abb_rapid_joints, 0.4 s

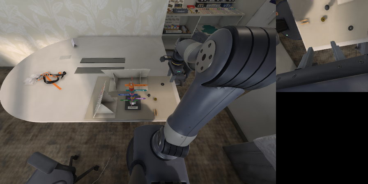R joints 10 19 91 0 71 74, 448 -71 347, -1 0 -100, 100 9 -1, 48. Torso joints 545. Base. Head 0 56. Camera 11 153 818, 56 0 -83, 0 -100 0
MoveAbsJ [10.4,19.1,91.0,-0.1,70.5,74.3], vmax, fine, tool0;
g_MoveTo 48.4;
Set_torso [544.5];
Set_base [0.0,0.0,0.0];
Set_head [-0.1,56.1];

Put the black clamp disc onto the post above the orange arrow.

MoveAbsJ [10.9,33.0,81.4,-0.1,65.9,64.8], vmax, fine, tool0;
g_MoveTo 52.4;
